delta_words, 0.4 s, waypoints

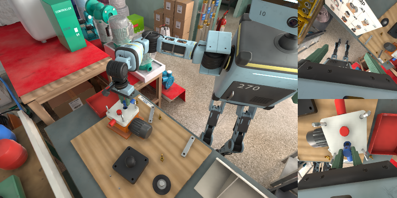R -144 602 528, 1 100 -1, -86 1 51, 24. L 413 293 241, 0 100 0, -96 0 28, 110. Base. Camera 772, -3 74 67, 100 3 0

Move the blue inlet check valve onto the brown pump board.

R right 50 away 70 ccw 12 close 24 L up 1 away 1 tipaway 0 B500500500
